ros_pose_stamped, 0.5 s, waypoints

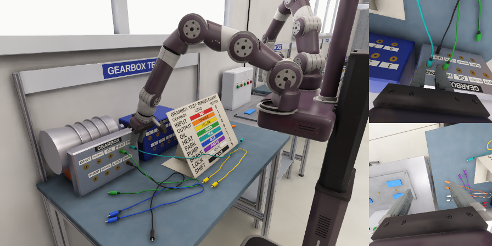R 333 -420 1178, 0 0 -100, 0 100 0, 94. L 542 413 1018, 43 1 -90, -2 100 0, 25. Base. Camera -156 966 1431, 58 -73 -36, -78 -62 0
right_pose: {position: {x: 0.3332, y: -0.4203, z: 1.1776}, orientation: {x: 0.002, y: 1.000, z: -0.001, w: 0.001}}
right_gripper: {position: 0.0940}
left_pose: {position: {x: 0.5416, y: 0.4128, z: 1.0177}, orientation: {x: -0.011, y: 0.975, z: 0.004, w: 0.220}}
left_gripper: {position: 0.0255}
base: {forward: 0.0000, left: 0.0000, turn_left: 0.000}

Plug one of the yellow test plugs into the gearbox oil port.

right_pose: {position: {x: 0.3313, y: -0.4218, z: 1.1774}, orientation: {x: 0.002, y: 1.000, z: -0.001, w: 0.001}}
left_pose: {position: {x: 0.4223, y: 0.3841, z: 1.0209}, orientation: {x: -0.211, y: 0.953, z: 0.048, w: 0.213}}
